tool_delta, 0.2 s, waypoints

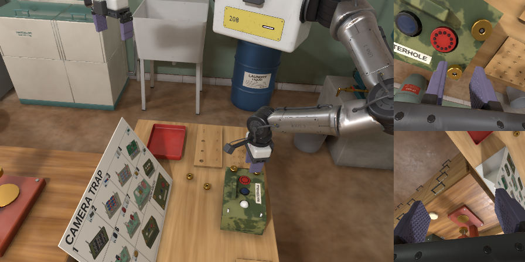R -232 331 871, 0 100 0, 84 0 -55, 94. L 214 686 686, 0 100 0, -15 0 99, 35. Base. Camera 803, 3 63 78, 100 -4 0

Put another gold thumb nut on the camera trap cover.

R500499500500500500500 L546514502500500454503 B500500500
